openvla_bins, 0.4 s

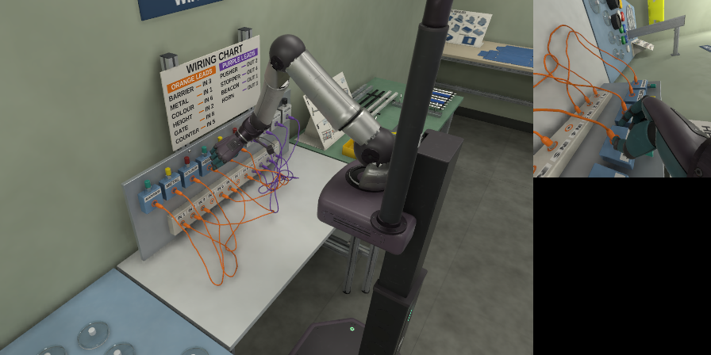R -179 -45 1439, -54 44 72, -53 49 -69, 11, tips 15 28 124, 15 65 126, 6 44 74, -10 40 66, -21 39 60. Base. Camera 1055, 0 -82 -58

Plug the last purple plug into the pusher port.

119 136 143 128 128 128 29 128 128 128 128 128 128 128 128 128 128 128 128 128 128 128 128 128 128
